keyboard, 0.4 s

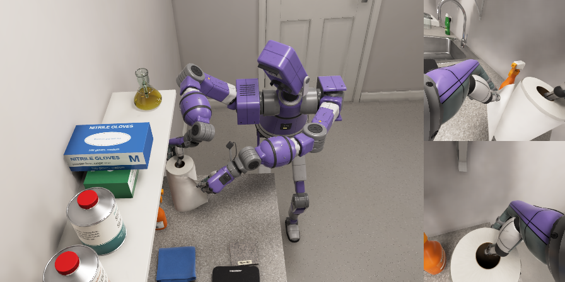R -249 1130 1103, -31 92 -23, -72 -7 70, 28, tips 14 10 124, 22 52 126, 3 53 128, -13 49 123. L -132 1150 989, -71 62 33, 44 4 90, 0, tips 14 -39 125, 17 -52 126, 6 -45 63, -10 -43 56. Camera 1342, -5 68 73, 100 7 0

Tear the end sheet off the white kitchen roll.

R> x15
